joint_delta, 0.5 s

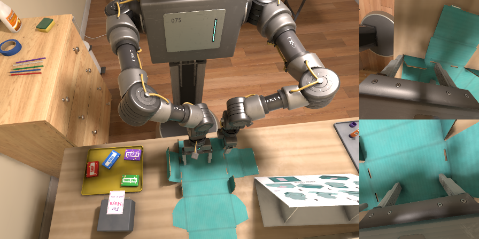R joints 89 -5 -125 96 -60 -25 12, 494 -19 858, 35 -1 -94, -1 -100 1, 99. L joints 87 15 -114 110 -68 -11 93, 428 117 886, 0 0 -100, 100 -1 0, 83. Torso joints 806. Base. Camera 793 -97 1775, -49 2 -87, 9 100 -3

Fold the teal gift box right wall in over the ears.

R500501501499501501498504 L499500505482498511483500 B500500500
